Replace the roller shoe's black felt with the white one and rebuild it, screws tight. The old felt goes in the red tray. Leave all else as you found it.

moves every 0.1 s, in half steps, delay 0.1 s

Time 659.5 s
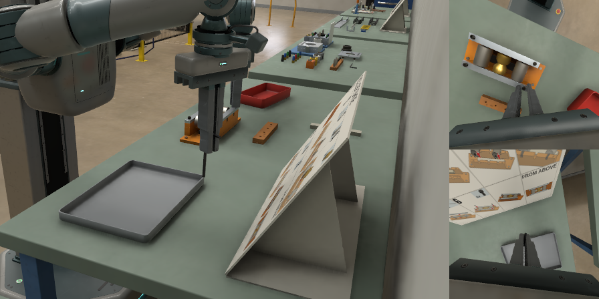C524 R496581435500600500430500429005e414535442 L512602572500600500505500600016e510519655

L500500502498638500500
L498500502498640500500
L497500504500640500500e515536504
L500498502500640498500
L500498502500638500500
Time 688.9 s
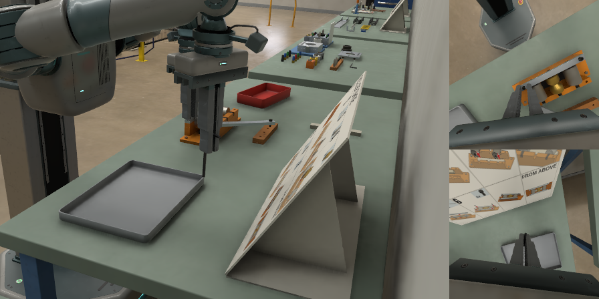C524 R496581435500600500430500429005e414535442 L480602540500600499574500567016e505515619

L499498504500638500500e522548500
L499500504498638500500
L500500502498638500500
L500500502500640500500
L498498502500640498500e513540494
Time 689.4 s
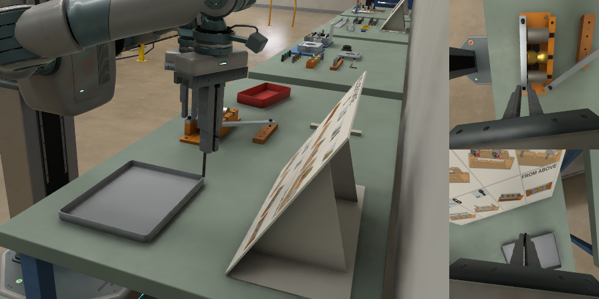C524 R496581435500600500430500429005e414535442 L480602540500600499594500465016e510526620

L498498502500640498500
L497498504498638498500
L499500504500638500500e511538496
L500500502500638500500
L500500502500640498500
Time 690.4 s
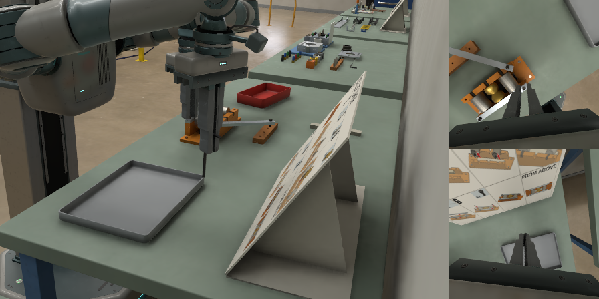C524 R496581435500600500430500429005e414535442 L480602540499600499412499453016e515543617

L498500502498632498500e503524494
L498498502500592498500
hold
L499498504500512500500
hold
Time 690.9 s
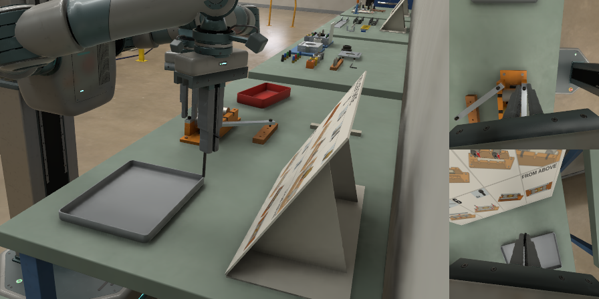C524 R496581435500600500430500429005e414535442 L480602540500600500403500523016e515546616

hold
L500498502500450500484
L498498502500402500500
L500498502500368500500
L500498502500362500500
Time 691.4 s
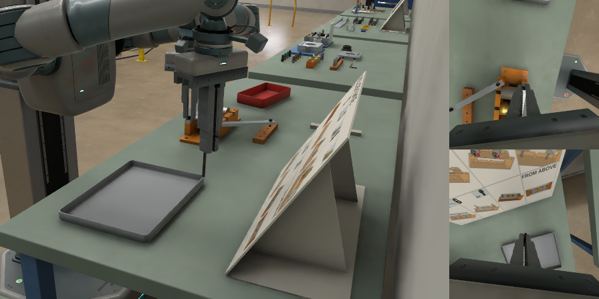C524 R496581435500600500430500429005e414535442 L480602540500600500400500498009e515545617

L500498502500362500500e495470505
L500498502500360502500
L500498502500360502500
L500498502500360500500
L500498502500362500500e491466503
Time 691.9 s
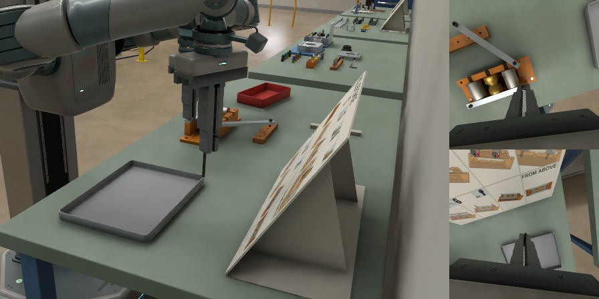C524 R496581435500600500430500429005e414535442 L480602540499600500466499406009e513537618

L500498502500362500500
L500498502500360500500
L500498502500360500500e489466502
L500498502500360500500
L500498502500362500500e486460502
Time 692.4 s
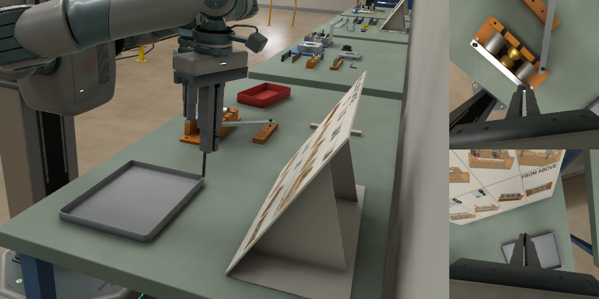C524 R496581435500600500430500429005e414535442 L480602540500600499568500426009e511529619

L500498502500362500500
L500498502500360500500
L500498502500360500500e482458499
L500498502500360500500
L500498502500362500500
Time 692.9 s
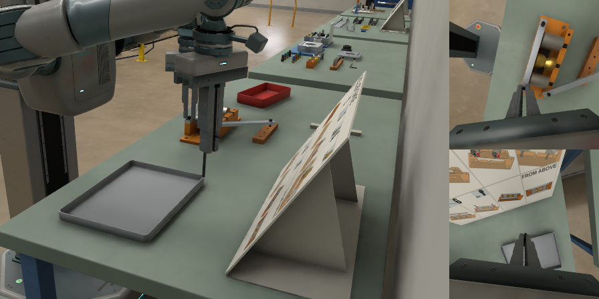C524 R496581435500600500430500429005e414535442 L480602540500600499596500526009e507519619

L500498502500362500500e474452496
L500498502500360500500
L500498502500360500500
L500498502500360500500
L500498502500362502500e461448490
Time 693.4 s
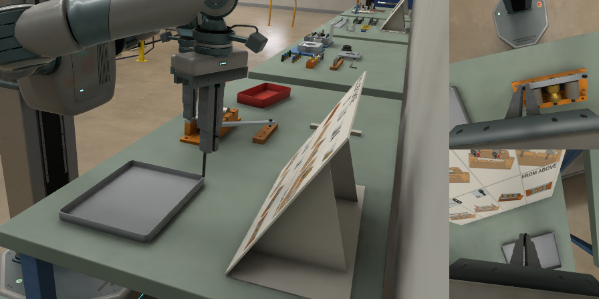C524 R496581435500600500430500429005e414535442 L480602540500600499521501598009e500508619

L498498502500362500500
L498498502500370500500
L500498502500408500500
L500498502500462500510
L500498502500536500507
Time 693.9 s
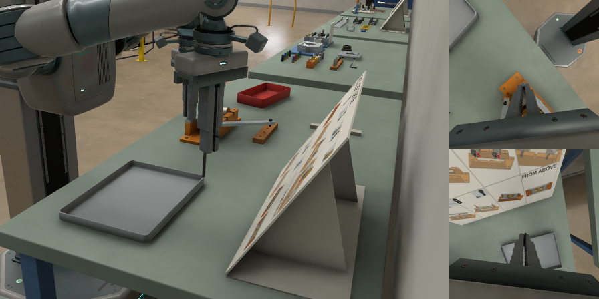C524 R496581435500600500430500429005e414535442 L480602540500600499435500576009e492498617

L498498502500594500500
L499498504500628500500
L499498504500636498500
L499500504498638498500
L498500502498638500500
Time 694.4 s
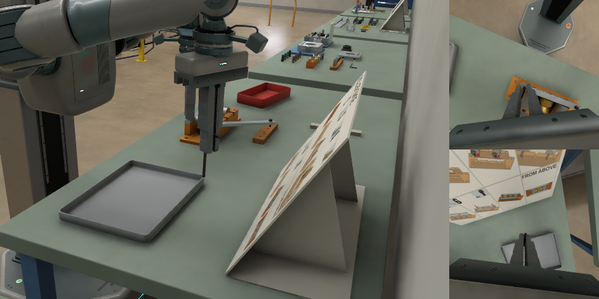C524 R496581435500600500430500429005e414535442 L480602540500600500506500600016e501508619

L498500502498640500500e532554503
L500498502500640500500
L500498502500640498500
L500498502498638498500
L498500502498638500500
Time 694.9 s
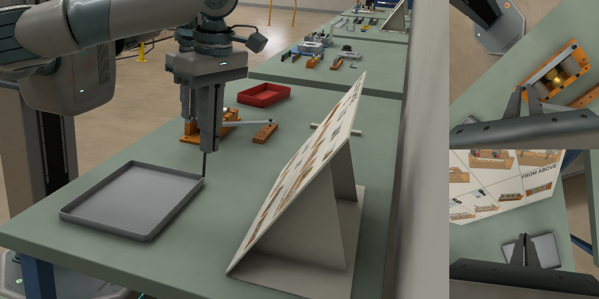C524 R496581435500600500430500429005e414535442 L480602540500600500592500540016e507520619

L497500504500638500500e520548499
L499500504500638500500
L500498502500640498500
L500498502500640500500e515542496
L498498502500640500500
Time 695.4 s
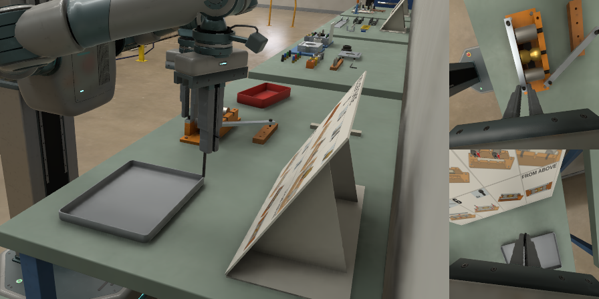C524 R496581435500600500430500429005e414535442 L480602540500600499578500437016e511530619

L498498502500638500500
L497500504498638498500
L500500502498638498500e509534495
L500500502498640498500
L500498502500640500500
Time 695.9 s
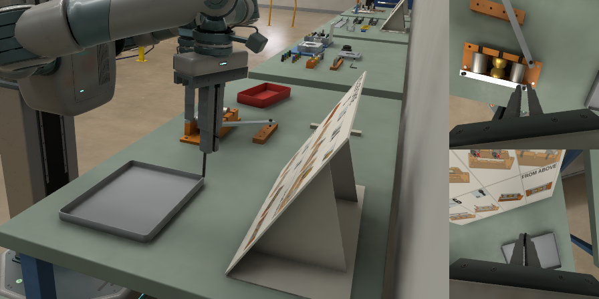C524 R496581435500600500430500429005e414535442 L480602540500600499481499402016e514538618

L497498504500640500500
L497498504500638498500e504530490
L498500502500638498500
L498498502500638498500
L500498502500632498500
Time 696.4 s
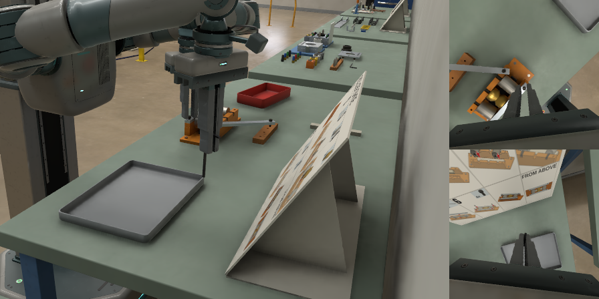C524 R496581435500600500430500429005e414535442 L480602540500600499404499472016e515545617

L500498502498592500500
L499500504
L499498504500512500500
hold
hold
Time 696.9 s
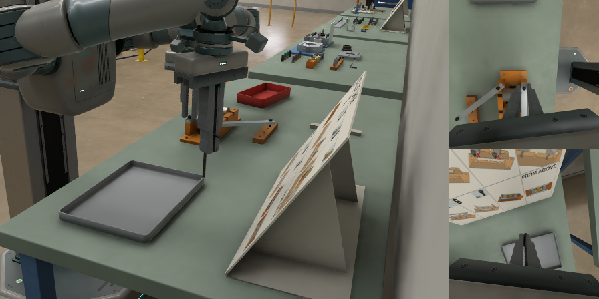C524 R496581435500600500430500429005e414535442 L480602540499600499403500523016e515548616

L498498502500450500484e498486502
L500498502500402500500
L500498502500370500500
L500498502500362500500
L500498502500362500500e495472503
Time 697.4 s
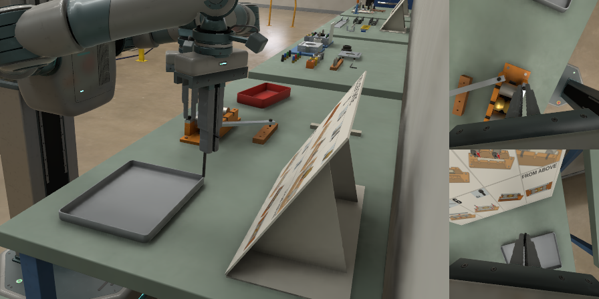C524 R496581435500600500430500429005e414535442 L480602540500600500406500466009e514543617

L500498502500360500500
L500498502500360500500
L500498502500360500500e493468505
L500498502500362502500
L500498502500362502500
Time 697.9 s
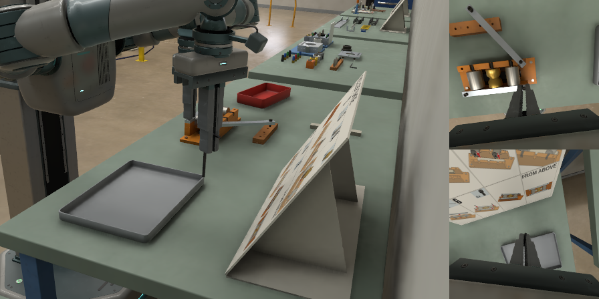C524 R496581435500600500430500429005e414535442 L480602540500600500477500403009e513537618

L500498502500362500500
L500498502500360500500e489462504
L500498502500360500500
L500498502500360500500
L500498502500362500500
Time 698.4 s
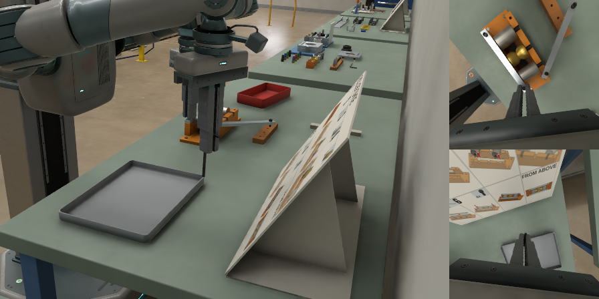C524 R496580435500600500430500429005e414535442 L480602540499600499582500443009e511527619

L500498502500362500500e482458499
L500498502500362500500
L500498502500360500500
L500498502500360500500
L500498502500362500500e475452494
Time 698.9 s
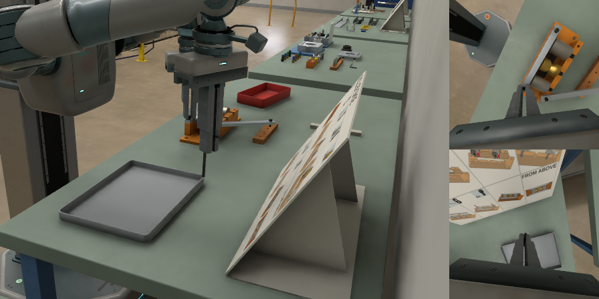C524 R496581435500600500430500429005e414535442 L480602540500600499588501547009e506518620

L500498502500362500500
L500498502502362500500
L500498502502360500500
L500498502500360500500e461448488
L500498502500360500500
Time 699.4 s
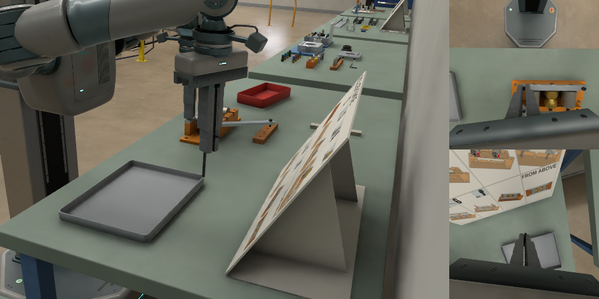C524 R496581435500600500430500429005e414535442 L480602540499600500500500600009e499506618

L500498502500370500500
L500498502500410500500
L500498502500464500510
L500498502500534498507
L500498502500588498500
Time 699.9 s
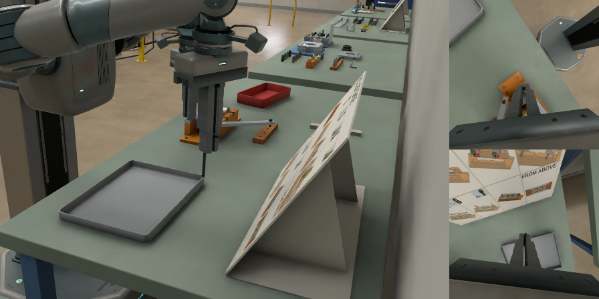C524 R496581435500600500430500429005e414535442 L480602540499600499436500576019e494500617

L497498504500618498500
L499498504500628500500
L500498502500630500500e536552506
L500498502498632500500
L498498502498632500500
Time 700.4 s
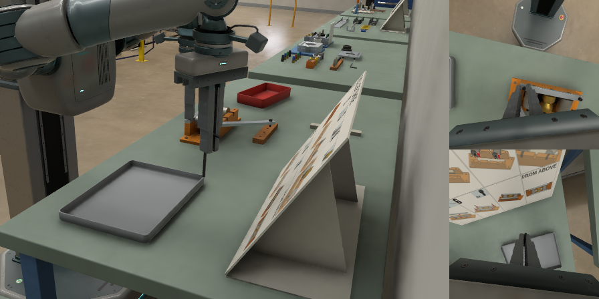C524 R496581435500600500430500429005e414535442 L480602540500600500522500598016e502510619

L498500502498632500500
L498500502500630498500
L500500502500630498500e523546498
L500498502500630500500
L499498504500632500500
